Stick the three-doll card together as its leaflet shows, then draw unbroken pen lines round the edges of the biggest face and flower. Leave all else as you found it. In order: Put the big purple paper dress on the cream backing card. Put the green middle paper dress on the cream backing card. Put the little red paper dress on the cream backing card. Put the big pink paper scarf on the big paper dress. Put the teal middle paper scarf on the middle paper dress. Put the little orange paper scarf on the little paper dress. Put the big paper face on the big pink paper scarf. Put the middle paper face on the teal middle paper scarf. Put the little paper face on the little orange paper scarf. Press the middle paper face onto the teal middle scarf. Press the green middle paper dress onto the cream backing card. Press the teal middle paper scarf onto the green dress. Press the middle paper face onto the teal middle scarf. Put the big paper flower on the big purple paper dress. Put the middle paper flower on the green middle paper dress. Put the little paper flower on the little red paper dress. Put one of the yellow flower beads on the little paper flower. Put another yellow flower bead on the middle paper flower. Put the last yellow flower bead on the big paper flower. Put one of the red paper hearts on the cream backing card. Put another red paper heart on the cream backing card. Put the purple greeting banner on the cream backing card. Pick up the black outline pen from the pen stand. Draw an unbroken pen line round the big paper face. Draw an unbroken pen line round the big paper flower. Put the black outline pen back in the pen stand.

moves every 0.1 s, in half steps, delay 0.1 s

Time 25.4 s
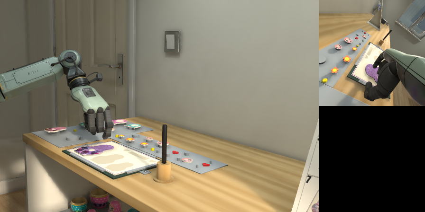C510 R451572528505600503562499422034t521519634i521593636m508552589r486549580e353536509

R479498581498498504500
R477500580
R481500582501498503500
R480500583500498504500
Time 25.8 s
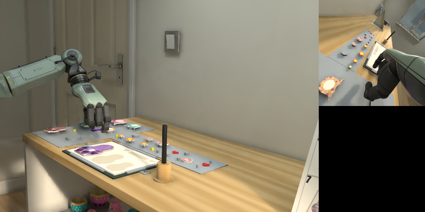C510 R447572547504600501563498422034t521519634i521593636m508552589r486549580e355533517

R481500586
R481500586499498502500
R481498584499496502500
R482498583
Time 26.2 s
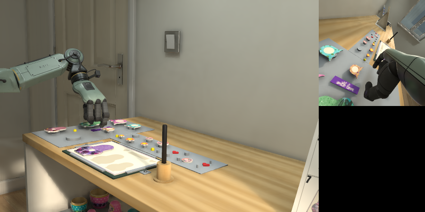C510 R442572566502600500564498423034t521519634i521593636m508552589r486549580e358529528

R481500582501498503500
R480502579501498503500
R481502575501498503500
R485504564501498503500
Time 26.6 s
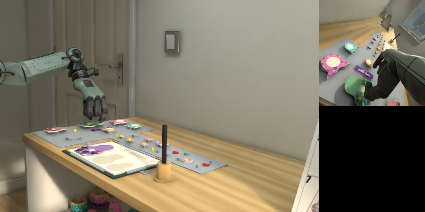C510 R438573584501600500565499424034t521519634i521593636m508552589r486549580e360522539

R491510547
R494514526
R496516509
R499512502
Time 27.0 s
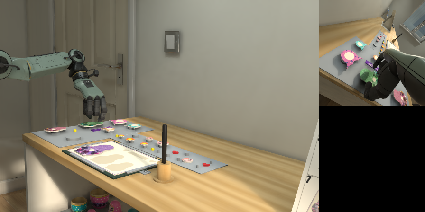C510 R436575592500600500565500424034t521519634i521593636m508552589r486549580e361519543

hold
hold
hold
Rt501502497i500499497
R500502500t501502499i500499500
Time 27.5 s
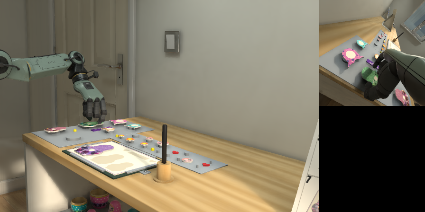C510 R436576592500600500566500425034t521519634i521592635m508552589r486549580e361519543

R499506497t500504500i500497500m500500499r500500499
R499508497t501502496i501498496m500500501r500499500
R501510498t500501500i500498499m501500500r500500499
R503510499t500503500i500497499m500500497r500500497
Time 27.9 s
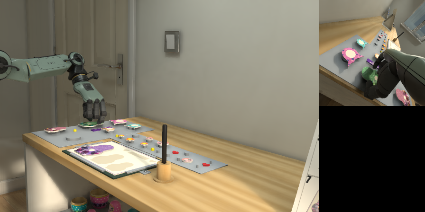C510 R436578592500600500566500425029t522523631i522590632m508552589r486548579e361519543

R502508501t500499500i500501500m500500501r500500501
Rt500501499i500499498m499500500r500500501
Rt500503499i500497498m500500498r500501498
R498500499t500499497i500501498m500500501r500500501
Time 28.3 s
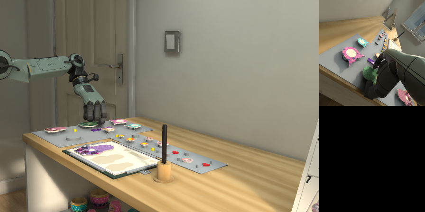C510 R436579592500600500566500425027t521524631i522588632m508553588r486549578e361519543

Rt500500499i500501500m500500501r500500501
Rt501498498i500503499m500500502
Rt500500499i500497499r500500501
Rt501503499
Ri501495500
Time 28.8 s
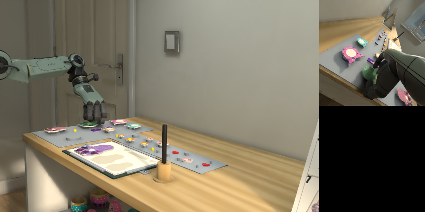C510 R436579592500600500566500425027t522524628i522588630m508552589r486548580e361519543

Rt500504500i500495500
Rt500501500i500500501
Ri500498499r500500499
Rt500504499i501496498m500500497r500500496
Rt500505499i501494498m500500496
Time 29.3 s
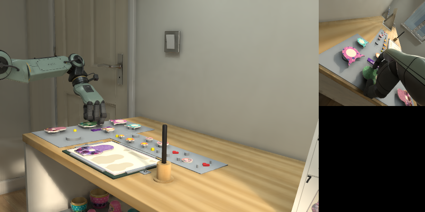C510 R436579592500600500566500425024t522526629i522586631m508552589r486548578e361519543

Rr500500496
Rt500506499i501493498m500500496r500500497
Rm500500496r500500497
Rt500506498m500500496r500501497
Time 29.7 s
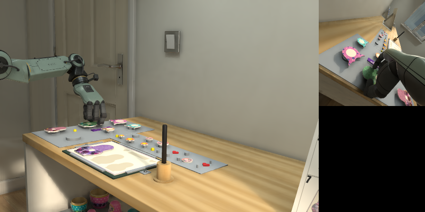C510 R436579592500600500566500425024t522526629i522585631m508553583r486549574e361519543

Rm500500496r500501497
hold
R500498500m500500497r500501497
Rm500501497r500501497
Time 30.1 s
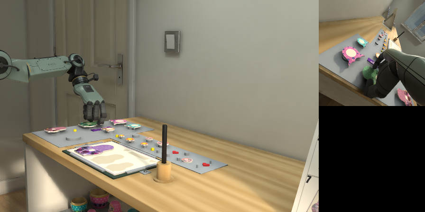C510 R436579592500600500566500425023t522526629i522586631m508553579r486550570e361519543

R500494500
R500488500m500501498r500501498
R502486501
R502486501
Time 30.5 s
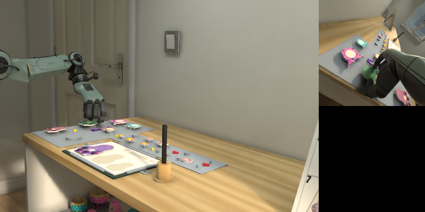C510 R436577592500600500566500425024t522526629i522586631m508554576r486551567e361519543

R500488500
R500488500
R500492500
R499496502
